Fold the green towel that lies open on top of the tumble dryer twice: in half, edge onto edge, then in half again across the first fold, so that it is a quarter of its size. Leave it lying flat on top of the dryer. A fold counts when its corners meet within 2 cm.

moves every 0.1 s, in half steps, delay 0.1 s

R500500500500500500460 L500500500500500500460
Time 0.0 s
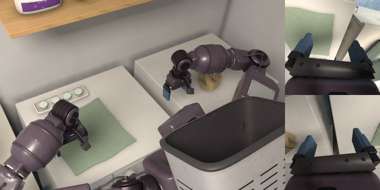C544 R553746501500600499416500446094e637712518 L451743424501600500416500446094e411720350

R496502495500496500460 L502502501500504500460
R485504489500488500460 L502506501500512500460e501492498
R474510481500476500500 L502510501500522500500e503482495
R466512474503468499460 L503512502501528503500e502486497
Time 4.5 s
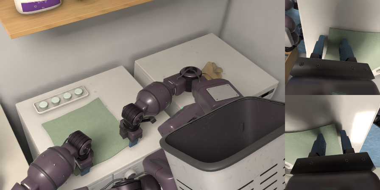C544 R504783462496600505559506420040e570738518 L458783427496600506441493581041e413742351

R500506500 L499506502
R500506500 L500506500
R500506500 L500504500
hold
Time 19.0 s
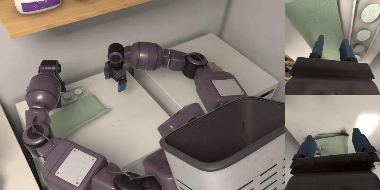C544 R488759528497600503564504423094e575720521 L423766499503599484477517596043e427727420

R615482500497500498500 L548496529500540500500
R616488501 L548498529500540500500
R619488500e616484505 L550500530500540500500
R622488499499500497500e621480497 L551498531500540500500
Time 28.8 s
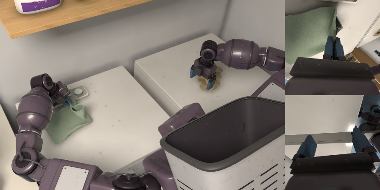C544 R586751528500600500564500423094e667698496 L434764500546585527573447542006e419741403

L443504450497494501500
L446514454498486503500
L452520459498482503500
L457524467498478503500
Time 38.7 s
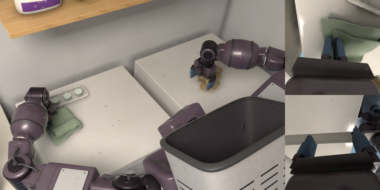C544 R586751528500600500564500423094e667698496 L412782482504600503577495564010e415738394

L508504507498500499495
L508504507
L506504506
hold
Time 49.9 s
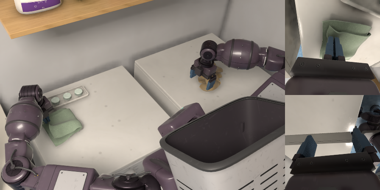C544 R586751528500600500564500423094e667698496 L412776483514598511575482563003e415738392

hold
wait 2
L497508496510500490500
L493514492519498478500
L489520487524498474500
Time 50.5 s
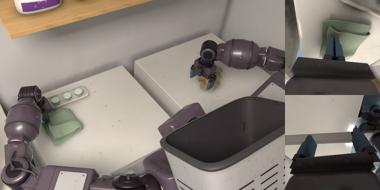C544 R587751528500600500564500423094e667698496 L411777483520596517574474562003e414740389

L490516490522500478500
L497510494512500486500
L499504497506500494522
L500500500
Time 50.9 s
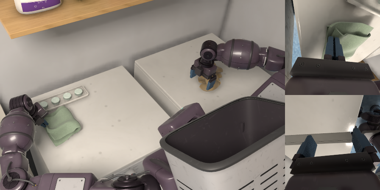C544 R586751528500600500564500423094e667698496 L410779481530592526570460559003e414744384

hold
hold
hold
hold
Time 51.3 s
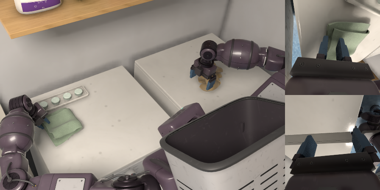C544 R586751528500600500564500423094e667698496 L410780481531591526570460559025e414744384

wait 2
L500498500499500502506
L496486495494500506500
L490470490489500512512
L486460488486500517500
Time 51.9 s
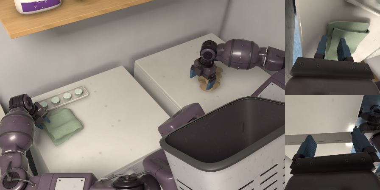C544 R586751528500600500564500423094e667698496 L409778481528593524571463560036e414743384

L490458490483500518500
L491460491482500520500
L493460492480500523500
L496460491479500525500
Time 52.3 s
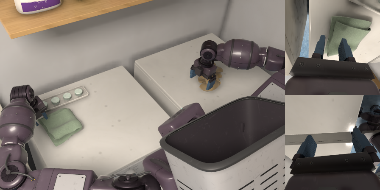C544 R586752528500600500564500423094e667698496 L407770478515598513575480563037e413737386

L498462495480500523500
L499476497488500514500
hold
hold
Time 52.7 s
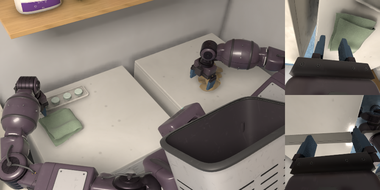C544 R586752528500600500564500423094e667698496 L407763477502600502576497565037e413731390

L500498500500500500500
hold
L507488495500500500534
L519472483e495482484
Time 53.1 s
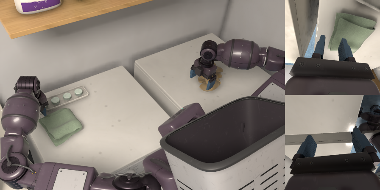C544 R586751528500600500564500423094e667698496 L407763477502600502576497565037e413731390

L534450468e492472470
L549436454e488468459
L560440442500500500540
L567450434497500501500
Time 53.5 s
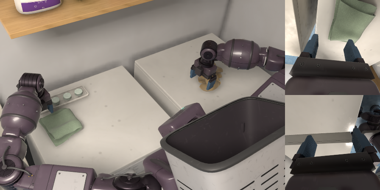C544 R587752528500600500564500423094e667698496 L416752469502600503576497565082e411725383

L572458428
L576464426497500501500
L575472423497500501500
L575478423497500501500e499470444
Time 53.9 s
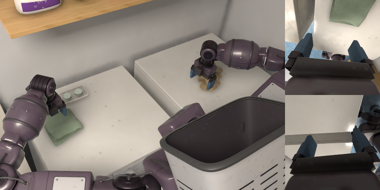C544 R587751528500600500564500423094e667698496 L429745456501600502576498565094e410721374

L574480425497500501500e501470450
L572478428e503468454
L560484437497500501500
L544488454
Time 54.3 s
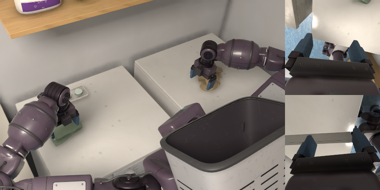C544 R586751528500600500564500423094e667697496 L444740440499600501576500565094e411714362

L530494471
L514498487
hold
hold
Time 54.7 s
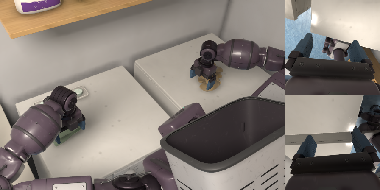C544 R586752528500600500564500423094e667697496 L448739436500600500576500565094e411713360

hold
hold
hold
hold
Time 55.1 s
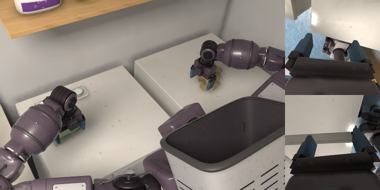C544 R586751528500600500564500423094e667697496 L448739436500600500576500565094e411713360

hold
hold
hold
hold
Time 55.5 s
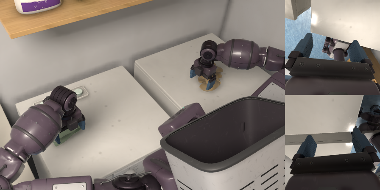C544 R586751528500600500564500423094e667697496 L448739436500600500576500565094e411713360

done
